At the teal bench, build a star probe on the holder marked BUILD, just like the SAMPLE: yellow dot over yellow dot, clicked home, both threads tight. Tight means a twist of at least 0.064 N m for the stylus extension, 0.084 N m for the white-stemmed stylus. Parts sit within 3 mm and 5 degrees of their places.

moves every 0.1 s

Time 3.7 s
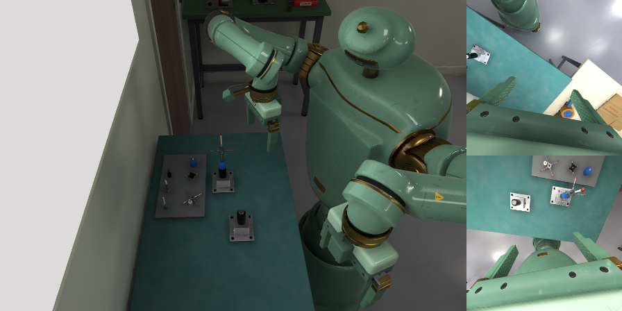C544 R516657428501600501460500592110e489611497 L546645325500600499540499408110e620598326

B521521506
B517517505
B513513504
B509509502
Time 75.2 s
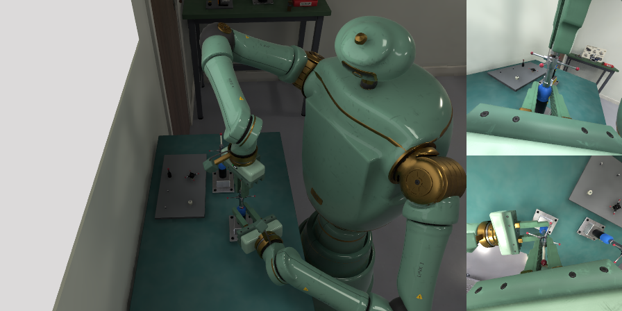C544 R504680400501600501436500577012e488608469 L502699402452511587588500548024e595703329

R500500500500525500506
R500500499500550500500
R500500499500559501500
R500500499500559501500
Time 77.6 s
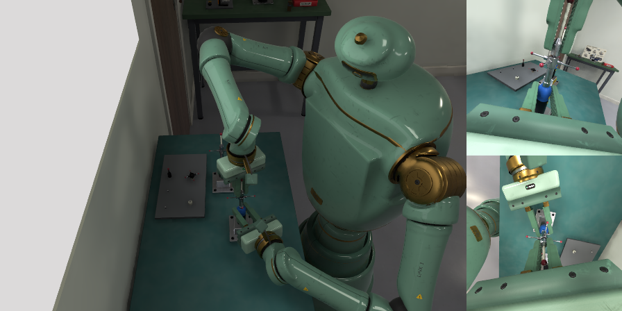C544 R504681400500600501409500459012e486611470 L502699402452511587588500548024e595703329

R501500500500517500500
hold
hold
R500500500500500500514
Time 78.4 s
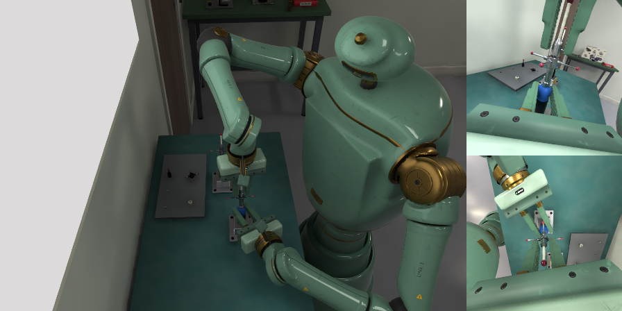C544 R504681400500600501404500474020e486611470 L502699402452510587588500548024e595703329

R500500500500475500500
R500500500500453500500
R500499500500443500500
R500499500500441500500
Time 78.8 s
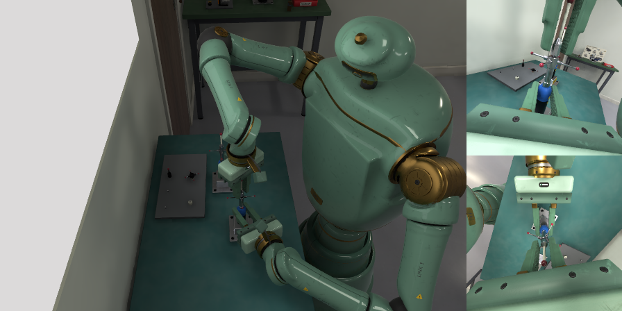C544 R504681400499600501434500425020e486611470 L502699402452510587588500548024e595703329

R501500500500441500500
R501500500500441500500
R501500500500440500500
R500500500500440500500
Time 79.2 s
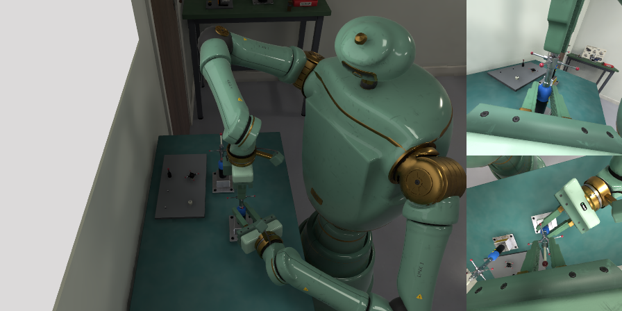C544 R504681401499600500516500401020e487611469 L502699402452510587588500548024e595703329

R500500500500441500500
R500500500500441500500
R500499500500441500500
R500499500500441500500
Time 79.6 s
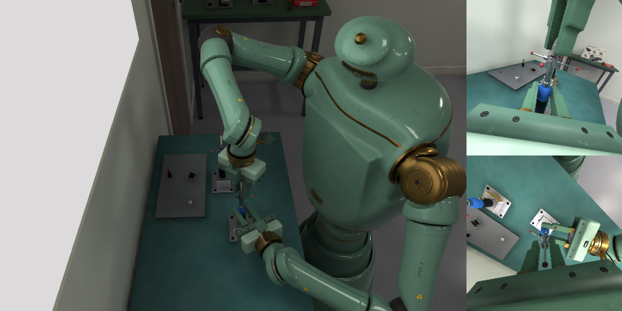C544 R503681401499600500587500450020e487610469 L502699402452510587588500548024e595703329

R500499500500441500500
R501500500500440500500
R500500500500440500500
R500499500500441500500
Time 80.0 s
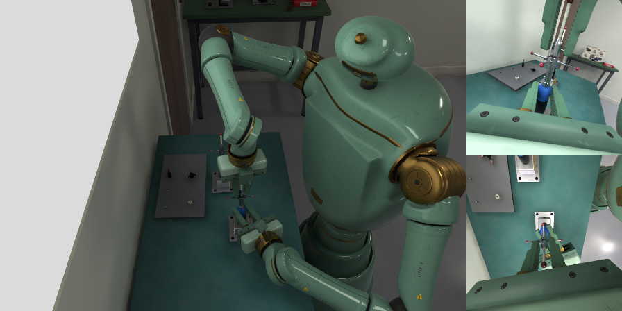C544 R503681401500600499593500537020e487610469 L502699402452510587588500548024e595703329

R500499500500441499500
R500500500500441499500
R500500500500441500500
R501500500500441500500
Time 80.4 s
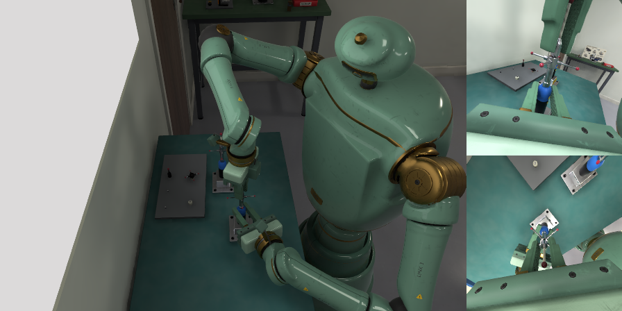C544 R503681400501600500531500595020e487609469 L502699402452510587588500548024e595703329

R501500500500440500500
R501500500500440500500
R500500500500441500500
R500500500500444500500
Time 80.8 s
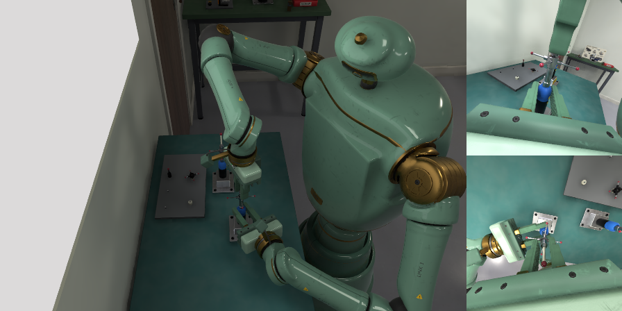C544 R503681400501600500445500584020e488609469 L502699402452510587588500548024e595703329

R500500500500457500500
R500500500500472500490
R500500500500486500500
hold
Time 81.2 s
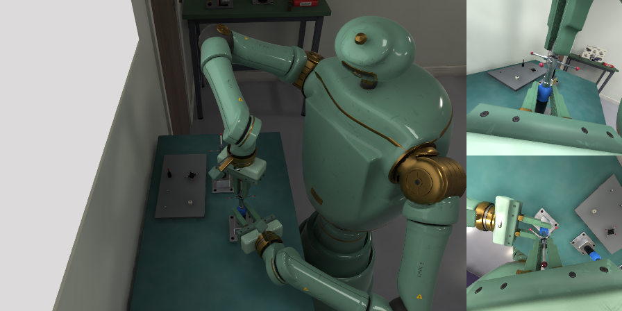C544 R503681400501600501413500550013e487609469 L502699402452510587588500548024e595703329

R500499500500500500497
R500499500500501500497
R500499500500500500497
R500499500500504500497
R500499500500525500497e502496500
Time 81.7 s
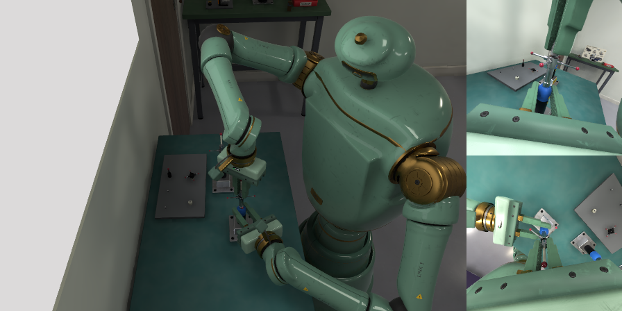C544 R503681400501600501417500556012e487609469 L502699402452510587588500548024e595703329

R500500499500547500497
R500500499500557500497
R500500500500559500505
R500500500500559500500
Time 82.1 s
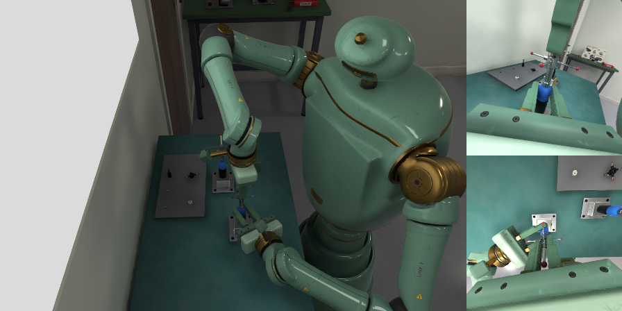C544 R503681400501600500486500599012e488609469 L502699402452510587588500548024e595703329

R500500500500560500500
R500500500500560500500
R500500500500559500500
R501500500500559501500
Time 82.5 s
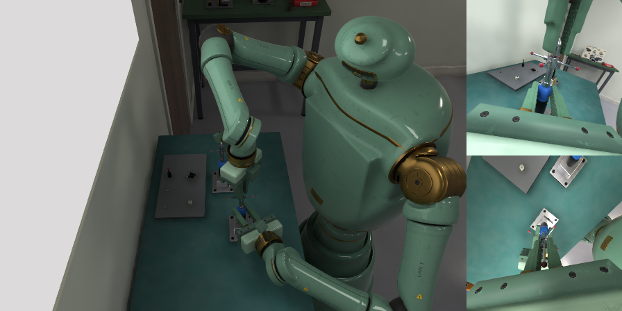C544 R503681400501600500569499573012e488609469 L502699402452510587588500548024e595703329

R501500500500559501500
R501500500500559500500
R501499500499560500500
R500499500499560500500
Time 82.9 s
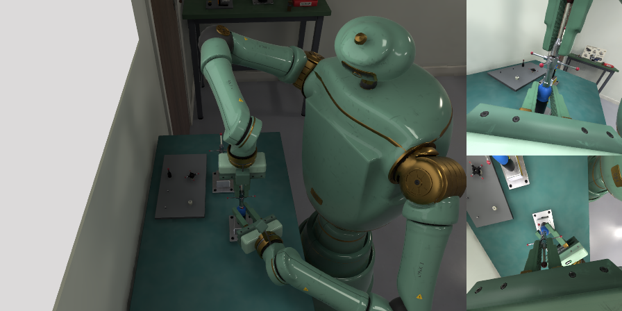C544 R503681400500600499600500492012e487610469 L502699402452510587588500548024e595703329

R500499500500559500500e501498500
R500499500500559500500
R500499500500559500500
R500499500500559500500
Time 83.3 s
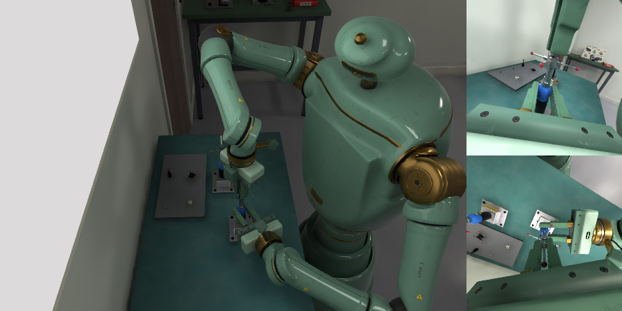C544 R504681400500600499557500418012e487610469 L502699402452510587588500548024e595703329

R500499500500560500500
R500499500500560500500
R500499500500559500500
R500499500500559500500
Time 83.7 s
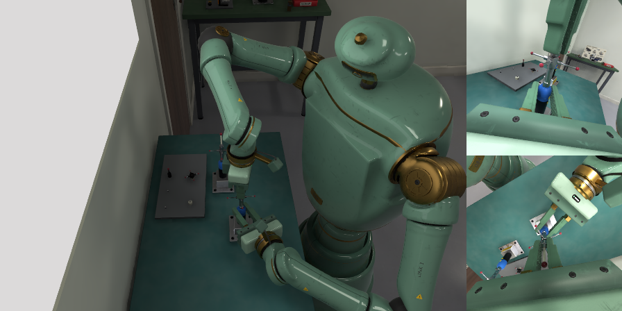C544 R504681400499600500473500404012e487610469 L502699402452511587588500548024e595703329

R500499500500559500500
R500499500500560500500
R500499500500557500500
R500499500500543500500
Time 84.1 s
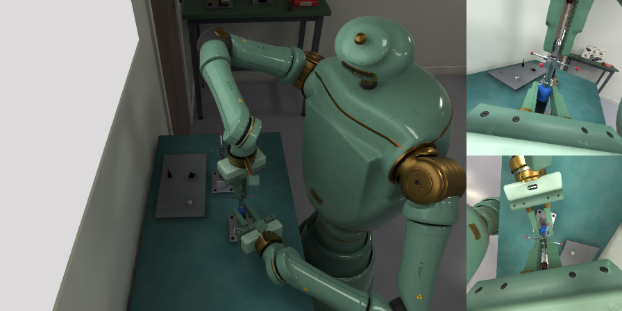C544 R504681400500600501410500457012e486611469 L502699402452511587588500548024e595703329

R500499500500528500500e501497501
R500499500500514500500
hold
hold
